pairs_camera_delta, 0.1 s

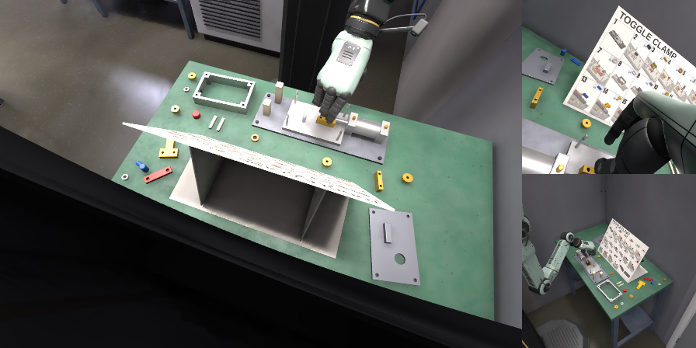R 179 -152 599, 0 46 89, -54 75 -39, 12, tips 19 34 149, 20 78 150, 8 52 89, -13 48 80. Base. Camera 1405, -1 -40 -92

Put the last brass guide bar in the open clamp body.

position x=+19 y=+17 z=-9 rotation rx=+1.1 ry=+3.9 rz=+7.6 grip=-1 thumb thumb_x=+0 thumb_y=+0 thumb_z=+0 index index_x=+0 index_y=+0 index_z=+0 middle middle_x=+0 middle_y=+0 middle_z=+0 ring ring_x=+0 ring_y=+1 ring_z=+0 | base forward=+0 left=+0 turn_left=+0.0
